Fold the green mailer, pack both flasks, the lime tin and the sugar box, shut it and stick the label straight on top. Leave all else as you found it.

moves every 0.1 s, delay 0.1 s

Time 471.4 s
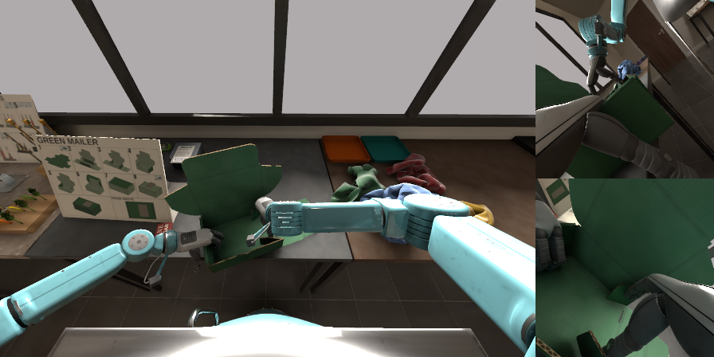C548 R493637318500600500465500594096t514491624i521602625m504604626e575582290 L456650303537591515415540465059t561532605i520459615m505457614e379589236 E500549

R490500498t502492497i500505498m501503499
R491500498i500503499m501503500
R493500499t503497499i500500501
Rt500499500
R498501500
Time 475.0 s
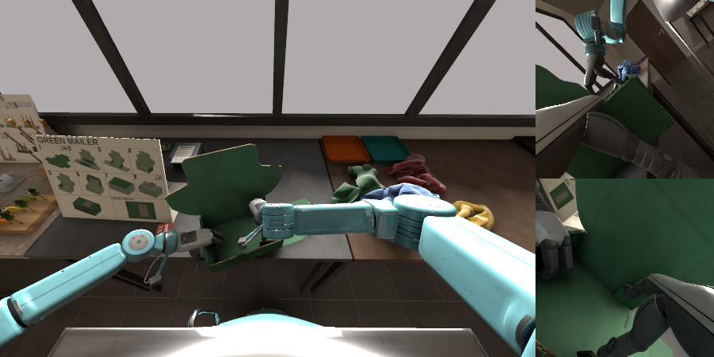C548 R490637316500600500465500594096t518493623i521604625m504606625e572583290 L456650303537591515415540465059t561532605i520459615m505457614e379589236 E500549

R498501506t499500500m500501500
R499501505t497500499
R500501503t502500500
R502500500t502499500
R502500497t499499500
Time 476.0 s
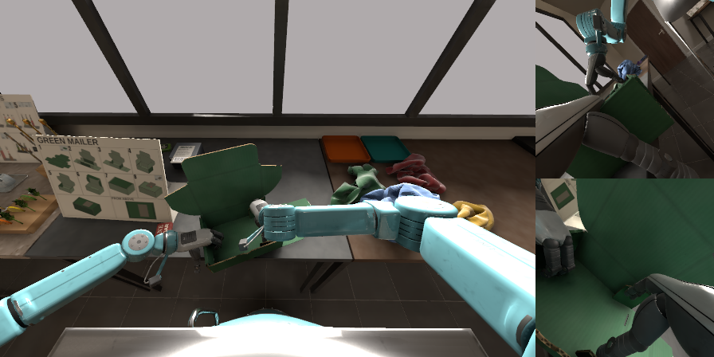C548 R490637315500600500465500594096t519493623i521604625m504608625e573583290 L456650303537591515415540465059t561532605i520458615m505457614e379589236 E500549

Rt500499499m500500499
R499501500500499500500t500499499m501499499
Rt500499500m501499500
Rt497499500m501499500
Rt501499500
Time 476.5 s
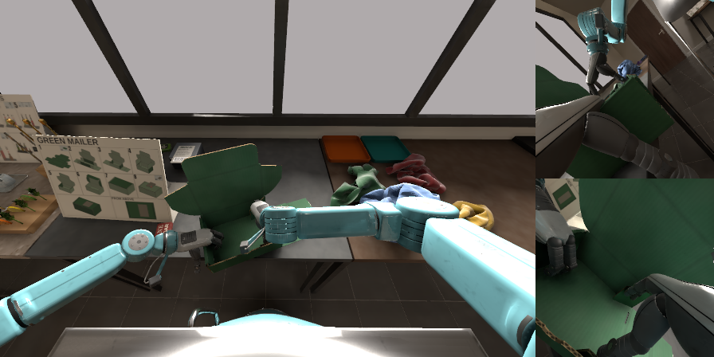C548 R491637314500600500464500593096t518493623i521604625m504607625e573584290 L456650303537591515415540465059t561532605i520458615m505457614e379589236 E500549

hold
Rt499499499i500502499
Ri500503499
Rt502499500i500503499
Rt501499500i500503499
hold
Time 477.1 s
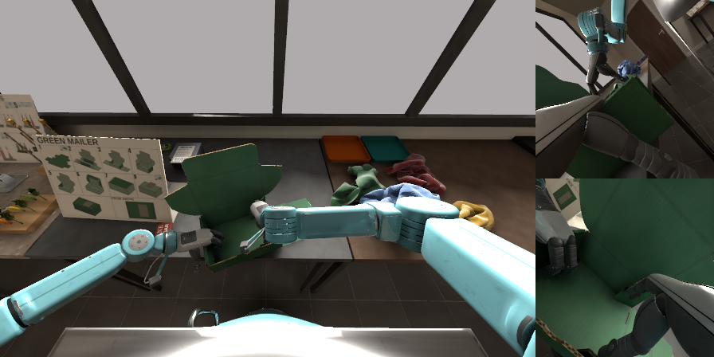C548 R491637314500600500464500593096t517493623i521605624m504606625e573584290 L456650303537591515415540465059t561532605i520458615m505457614e379589236 E500549

Rt501499500
R501501502t499506503i500496501m500495500
R506501505t498510502i500490501m500489500
R511501508t498511501i500488501m500487500
R513500510i500488500m500487500e512493501
R513500510t499501499i500496500m500498500
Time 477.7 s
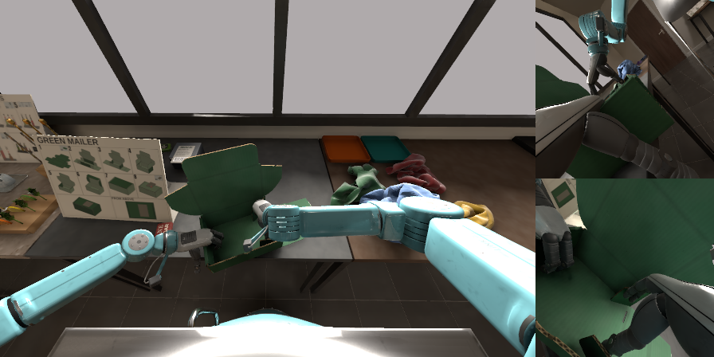C548 R494637316500600500464500593075t516504625i521594626m505595625e577582289 L456650303537591515415540465059t561532605i520458615m505457614e379589236 E500549

R513500509t500513500i500489500m500492500
R511501507t501527497i500481499m500488499
R507501505t502532495i500478498m500485499
Rt501521496
R499500501t500501500i500499500m500498500
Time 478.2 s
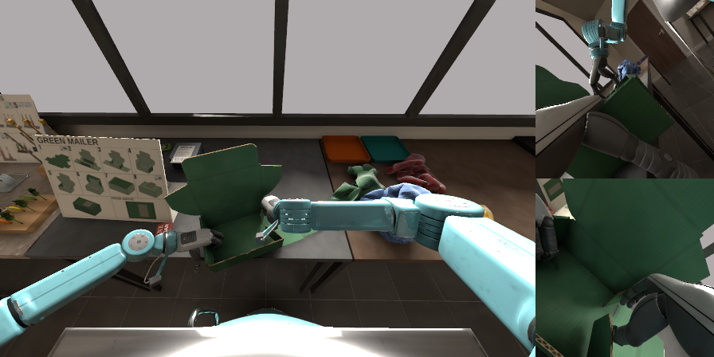C548 R499637320500600500464500593028t516532622i521571624m505579624e581580289 L456650303537591515415540465059t561532605i520458615m505457614e379589236 E500549

R499500501t499487503i500508501m500504501
R500500501t499478503i500514501m500507501
R506500503t499481502i500512501m500506501
R514499505
R518499507
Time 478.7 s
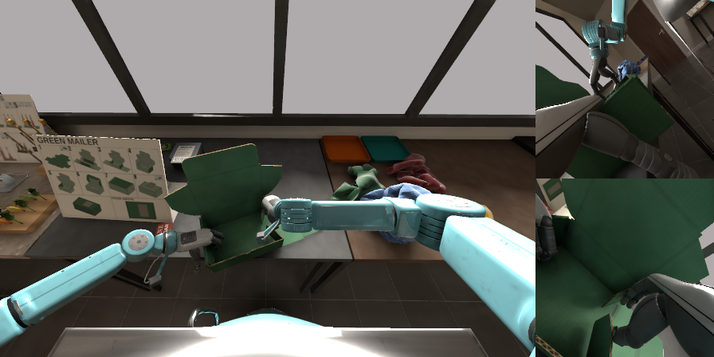C548 R501637320500600500464500593053t515515624i521582626m505584625e584580288 L456650303538591515415540465059t561532605i520458615m505457614e379589236 E500549

R518498508i500499500m500498500
R517498508t500495500i500503500m500502500
R518498509e515490498
R519499509
R518498508
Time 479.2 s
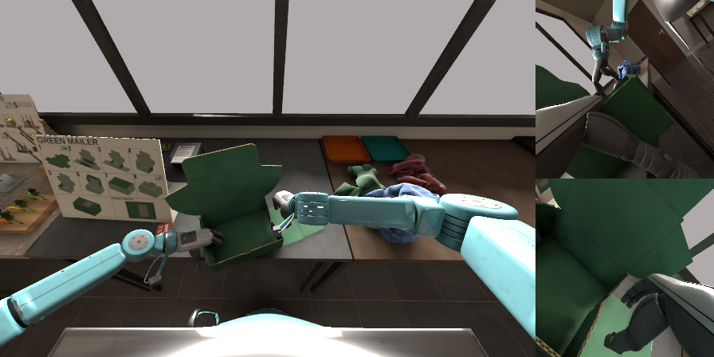C548 R510635324500600501464499593061t515509625i521585626m505585625e590577287 L456650303537591515415540465059t561532605i520458615m505457614e379589236 E500549

R511498505
hold
hold
R499501501
R500500501t500502500i500499500m500498500 L500509499
R507490501502498501500t500505500i500496500m500495500 L499503499
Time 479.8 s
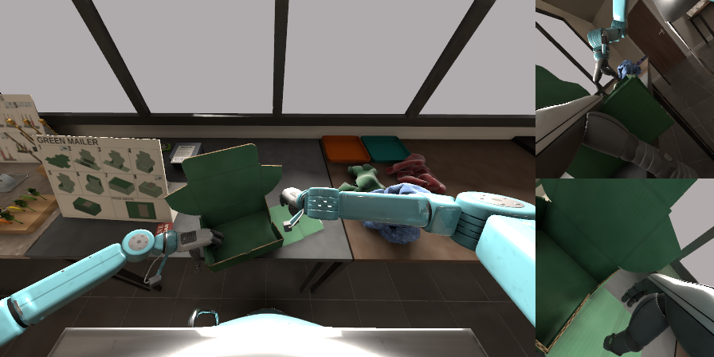C548 R515635326500600500464500593063t515508625i521586626m505586625e594575286 L456650303537591515415540465059t561532605i520458615m505457614e379589236 E500549

R515478501505495502500 L499496499
R520475497507492503500 L500491499
R521479492507491504500t500506500i500497500m500498500 L500488499500500501500
R521489486507490505500t500501500i500499500m499500500 L500490499499501504500
R522498480508488506500t500505500i500496500m500498500 L500493500498501505500
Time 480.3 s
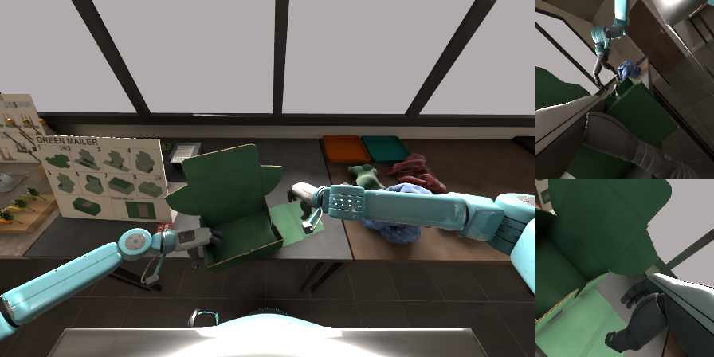C548 R523625324494599510454488588052t515514625i521581626m505581625e609568277 L455647302536592515414538465059t561532605i520457617m505457614e376585237 E500549

R523502476508488506500t500498500i501500500m499500500 L500495501498501505500
R524502475508488507500i500501500 L500496500497501506500e496490511
R523501476508487507500m500501500 L499496500497501506500
R523501478508487506500 L498495500498500506500
R523501478508488506500 L499495500498500506500
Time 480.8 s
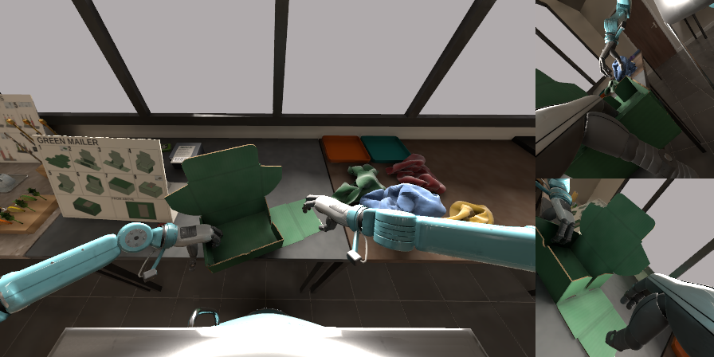C548 R535625312479595522438469572053t515513625i521581626m504581625e625563255 L455644302526596510410528465059t561532605i520457617m505457614e374581242 E500549

R523500478507489507500 L499496501498500506500
R515501485504492504500 L500498501498500504500
R506501494
hold
hold
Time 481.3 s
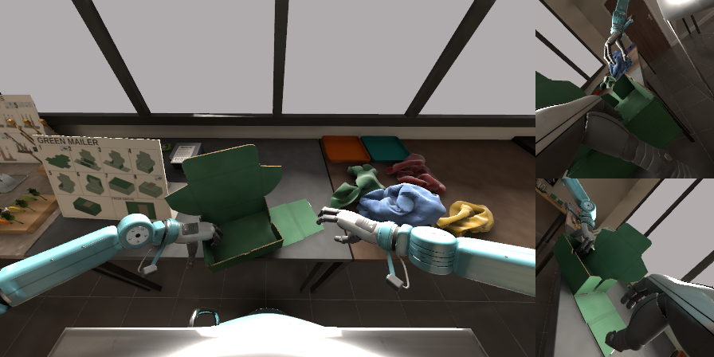C548 R542625305469591527431459560054t515513625i521581626m504581625e629559245 L454643302519598507409520464059t561532605i520457617m505457614e374580244 E500549

R502502497501499502500 L500499500t488495508i501483508m499486511
R505504494502498503500 L499499500t454476520i501486509m499488512
R506506492502497503500 L498500500500500501500m499491509
R506506492502497503500 Li500499502m500501503
R505505493502496503500 L499500500i500505500m500504500
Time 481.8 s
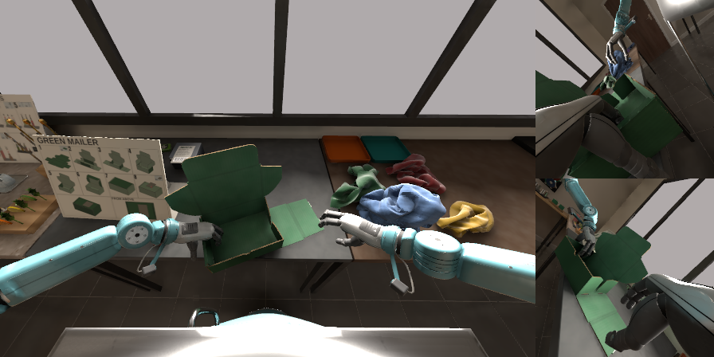C548 R543626303466590528431456557054t515513625i521581626m504581625e630560241 L454643302519598507409520464056t525516622i521443625m504446625e374580244 E500549

R506506492502496503500 L499499500500500501500t498494501i500506500
R508508491502497503500 Lt500495501
R510510489502497503500e494520468 L499500500500500501500t500495500
R511510488502496504500 L498500499499500501500t500497500
R512511487502496505500 L498500500499500501500t500497499
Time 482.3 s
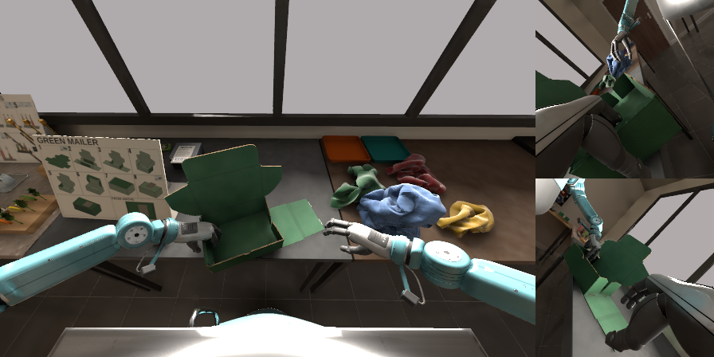C548 R547629299459587528430450551054t515513625i521581626m504581625e628568228 L453643302517598507408519464040t515504625i521449626m504450625e374579244 E500549

R515513484504495506500 L497500500499500502500t500497500
R519516480505493507500 L497500500t500497500
R520517476505492509500 L497499499499500502500t500495500
R520518475505492509500 L497499499499500503500t500496500
R519519475505491509500 L497499499t500496500
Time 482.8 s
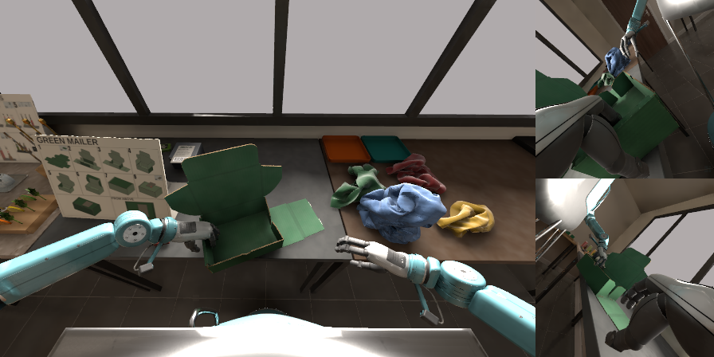C548 R556637288444577529432437538054t515513625i521581626m504581625e619580209 L452642302514599505408515464033t516498625i521449626m504450625e373578244 E500549

R519519475505491509500 L497499499499500502500t500494500
R519519477505491509500 L496499499499500502500t500492500
R518520479504492508500 L496499499500500502500t500491500
R512514487503494505500 L497499500500500502500t499488500
R504506496501497502500 L499500500t499487500
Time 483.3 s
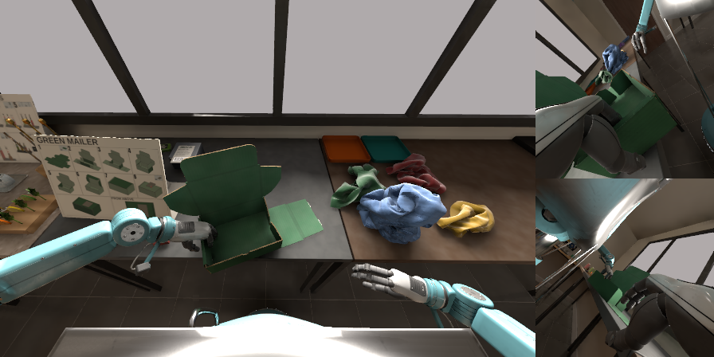C548 R566646275428565526439424522054t515513625i521581626m504581625e614587210 L450642301510599504407511464024t516488625i521449626m504449625e373577244 E500549

Lt500488500
Lt500490500
R500500500 Lt500491500
Lt500491500
Lt500495499i500503499m500501500
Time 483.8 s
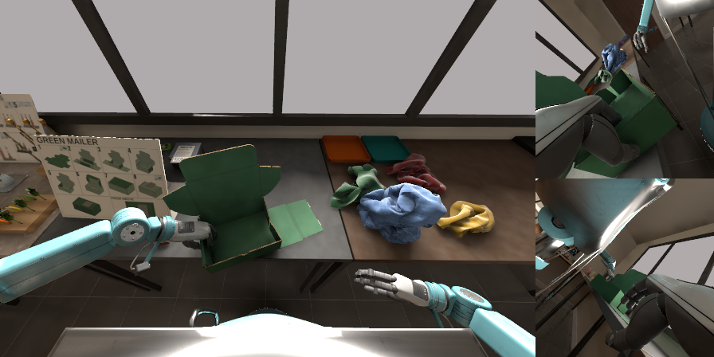C548 R566647275427564525439423521054t515513625i521581626m504581625e614588210 L449642301509599504407510464009t515473625i521449626m504449625e373577244 E500549

Lt501489497i499508497m500504498
Lt501483494i499513494m501507496
Lt502480493i498514494m501508496
Lt502479493m501508496
hold
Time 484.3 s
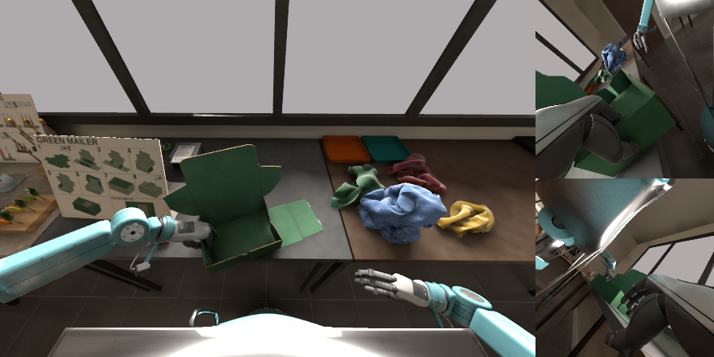C548 R566647275428564525439423521054t515513625i521581626m504581625e614587210 L449642301509599504407510464004t515470624i519451625m505450625e373577244 E500549

L500500502500502500500t503475491i501517492m500509495
L500500506500506500500t504473490i502518492m500509495
L500500509500509500500
L500500511500511500500
L501500511500511500500
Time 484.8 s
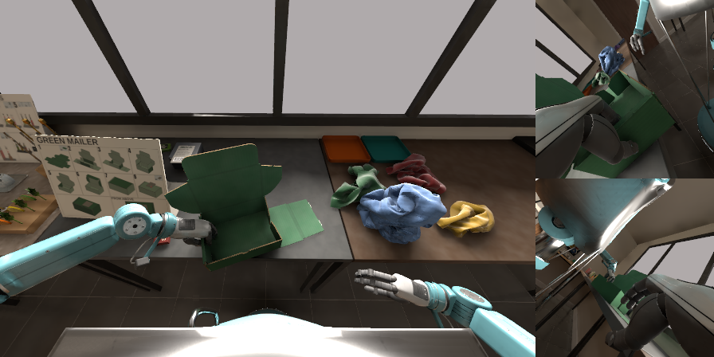C548 R566647275428564525439423521054t515513625i521581626m504581625e614587210 L449642304510599503404510473004t515470624i521452625m505451625e375579248 E500549

L501500510500511500500
L501500510500510500500
L501500510500510500500
L502501510500510500500
L502501511500511500500
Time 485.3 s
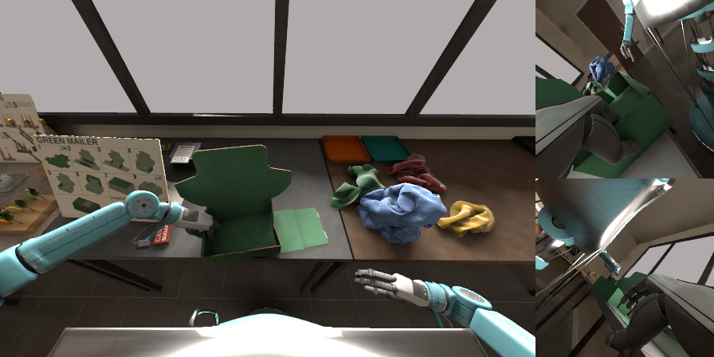C548 R566647275428564525439423521054t515513625i521581626m504581625e614587210 L450642308510599501401510490004t515470624i521452625m506451625e379581254 E500549

L502501511500511500500
L503501511500510500500
L504501510500510500500
L504501510500511500500
L504500511500511500500
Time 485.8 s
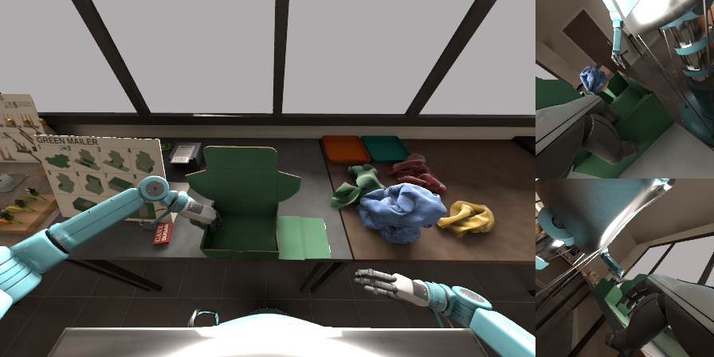C548 R566647275428564525439423521054t515513625i521581626m504581625e614588210 L451642314510599499401510509004t516470624i521452625m505452625e385584262 E500549

L504500511500510500500
L505500511500510500500
L506500510500510500500
L505500508500509500500
L503500504
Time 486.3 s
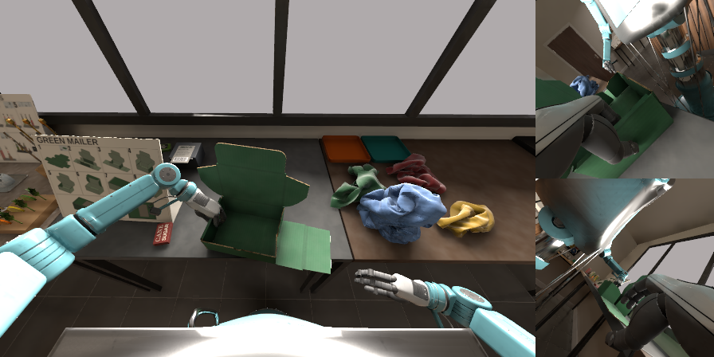C548 R566647275428564525439423521054t515513625i521581626m504581625e614587210 L454642320510599497405510529004t516470624i521452625m505452625e394585272 E500549

hold
hold
L499500500500502500500
L499500500500503500500
L500500500500504500500
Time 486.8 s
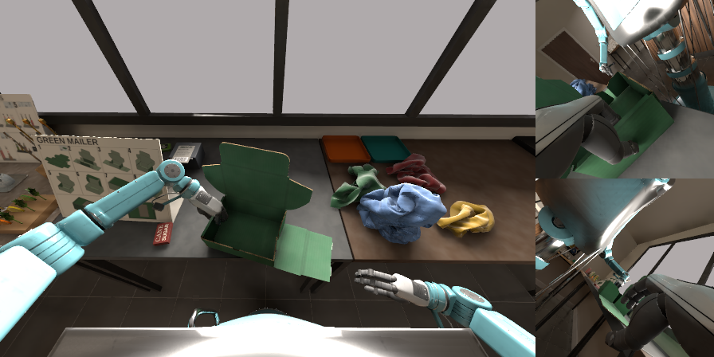C548 R566647275428564525439423521054t515513625i521581626m504581625e614587210 L454642321510599497406510533004t516470624i521452625m505452625e395585273 E500549

L500500500500505500500
L500500500500505500500
L500500500500504500500
hold
hold
